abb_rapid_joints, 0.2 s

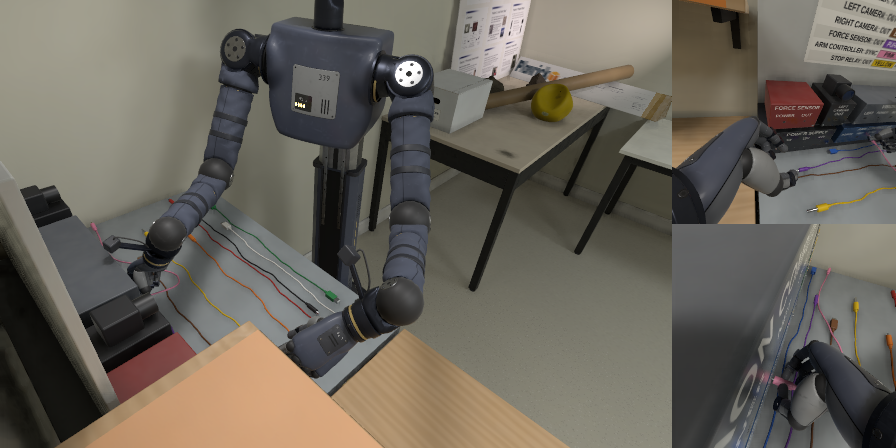R joints 27 3 -20 75 -17 -100 140, 590 -228 51, 47 7 -88, -41 -86 -29, 0, tips 18 35 106, 19 55 108, 7 45 63, -10 43 56, -22 42 51. L joints 40 16 1 64 63 -81 -6, 645 191 204, -21 -67 -71, -96 29 0, 17, tips 15 -24 125, 15 -69 125, 6 -43 74, -10 -40 66, -21 -39 60. Torso joints 761. Base. Camera 1033 407 786, -76 -27 -59, -37 93 6
T_ROB_R: MoveAbsJ [26.9,3.4,-19.7,74.7,-17.3,-99.5,139.7], vmax, fine, tool0;
T_ROB_R: g_MoveTo 0.4;
T_ROB_R: Set_thumb [17.7,34.9,106.2];
T_ROB_R: Set_index [18.7,55.4,108.3];
T_ROB_R: Set_middle [6.7,45.2,62.8];
T_ROB_R: Set_ring [-10.2,43.3,55.8];
T_ROB_R: Set_little [-22.1,41.6,50.8];
T_ROB_L: MoveAbsJ [39.9,16.0,0.8,64.1,62.6,-81.3,-6.1], vmax, fine, tool0;
T_ROB_L: g_MoveTo 17.1;
T_ROB_L: Set_thumb [15.1,-23.9,124.5];
T_ROB_L: Set_index [15.4,-68.9,125.1];
T_ROB_L: Set_middle [6.4,-43.3,74.3];
T_ROB_L: Set_ring [-9.9,-40.3,66.1];
T_ROB_L: Set_little [-21.3,-39.1,59.7];
Set_torso [761.0];
Set_base [0.0,0.0,0.0];

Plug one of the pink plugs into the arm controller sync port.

T_ROB_R: MoveAbsJ [27.8,3.4,-19.4,73.0,-17.1,-98.5,139.6], vmax, fine, tool0;
T_ROB_R: g_MoveTo 0.0;
T_ROB_R: Set_thumb [21.5,48.3,99.6];
T_ROB_R: Set_index [21.4,42.3,100.1];
T_ROB_R: Set_middle [6.7,45.2,62.7];
T_ROB_R: Set_ring [-10.3,43.5,55.5];
T_ROB_R: Set_little [-21.8,41.6,50.8];
T_ROB_L: MoveAbsJ [40.2,15.9,0.7,63.4,62.5,-81.1,-6.3], vmax, fine, tool0;
T_ROB_L: g_MoveTo 16.9;
T_ROB_L: Set_thumb [15.3,-23.9,124.6];
T_ROB_L: Set_index [15.4,-69.3,125.4];
T_ROB_L: Set_middle [6.3,-43.3,74.8];
T_ROB_L: Set_ring [-10.0,-40.3,65.3];
T_ROB_L: Set_little [-20.6,-38.6,59.9];
Set_base [0.3,0.0,0.0];
